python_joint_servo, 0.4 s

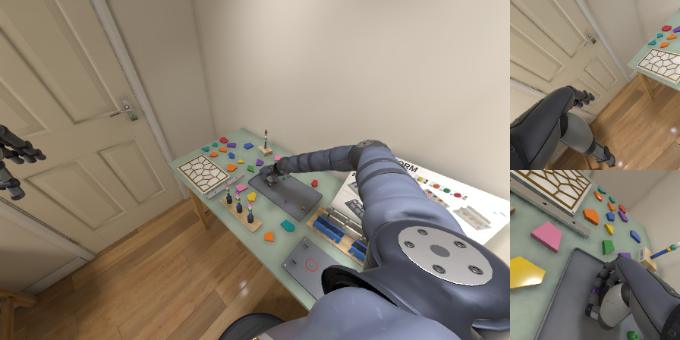R joints 72 54 -111 71 64 -19 37, 610 -399 0, 0 0 -100, 100 8 0, 3, tips 18 33 106, 19 59 108, 7 43 68, -10 40 60, -21 40 55. L joints 76 37 -35 106 55 -115 42, 549 217 439, 0 0 -100, -100 0 0, 96, tips 15 12 123, 21 -106 124, 4 -106 125, -13 -107 122, -28 -104 102. Torso joints 753. Base. Head -31 44. Camera 121 -42 669, 62 -37 -69, -51 -86 0
right.servo_j([1.255, 0.947, -1.933, 1.243, 1.111, -0.332, 0.652])
right.gripper.move(0.003)
right.move_thumb(0.018, 0.033, 0.106)
right.move_index(0.019, 0.059, 0.108)
right.move_middle(0.007, 0.043, 0.068)
right.move_ring(-0.010, 0.040, 0.060)
right.move_little(-0.021, 0.040, 0.055)
left.servo_j([1.333, 0.638, -0.613, 1.856, 0.956, -2.004, 0.740])
left.gripper.move(0.096)
left.move_thumb(0.015, 0.012, 0.123)
left.move_index(0.021, -0.106, 0.124)
left.move_middle(0.004, -0.106, 0.125)
left.move_ring(-0.013, -0.107, 0.122)
left.move_little(-0.028, -0.104, 0.102)
torso.move(0.753)
base.move(0.000, 0.000, 0.000)
head.move(-0.538, 0.759)

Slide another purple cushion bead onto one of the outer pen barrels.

right.servo_j([1.292, 0.983, -1.916, 1.312, 1.091, -0.389, 0.668])
right.gripper.move(0.000)
right.move_thumb(0.018, 0.036, 0.105)
right.move_index(0.019, 0.055, 0.106)
right.move_middle(0.007, 0.044, 0.065)
right.move_ring(-0.010, 0.041, 0.058)
right.move_little(-0.021, 0.041, 0.053)
left.servo_j([1.333, 0.638, -0.613, 1.858, 0.956, -2.004, 0.740])
head.move(-0.535, 0.760)
